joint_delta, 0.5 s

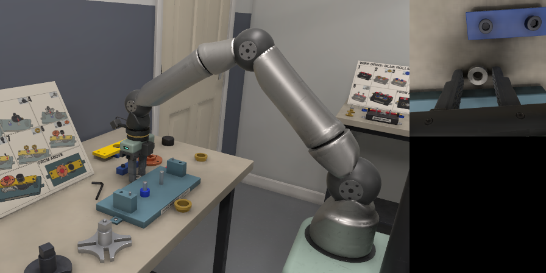R joints 1 40 3 86 -2 54 3, 628 12 874, 0 0 -100, 0 -100 0, 37. Torso joints 464. Camera 52 833 1360, 38 -86 -33, -90 -43 8

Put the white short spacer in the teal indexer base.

R500500500500500500500485
